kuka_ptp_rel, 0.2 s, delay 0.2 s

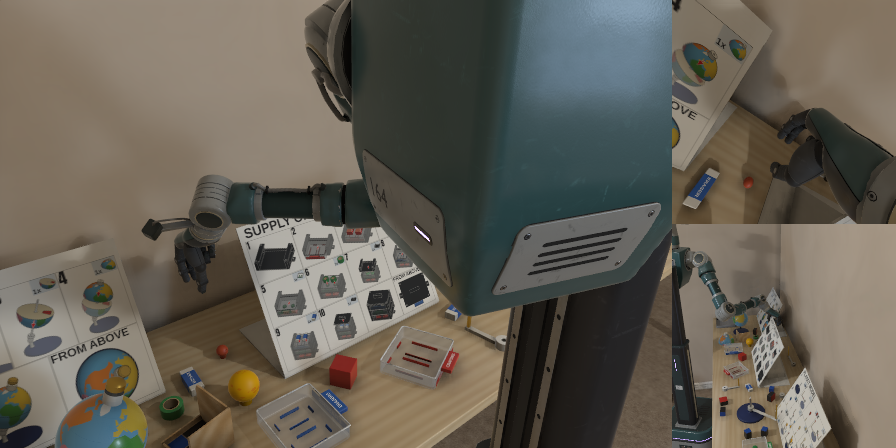R joints -32 28 37 102 11 -65 54, 250 -583 169, 0 1 -100, 31 -95 0, 38, tips 14 21 124, 24 73 125, 6 73 125, -10 40 66, -21 39 60. Torso joints 906. Base. Camera 257 330 709, -28 -86 -44, -95 31 -2

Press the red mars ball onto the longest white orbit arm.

PTP_REL {A1 1.55, A2 -3.56, A3 -0.88, A4 -1.99, A5 -5.12, A6 -0.32, A7 5.08}
GRIP(37.5)
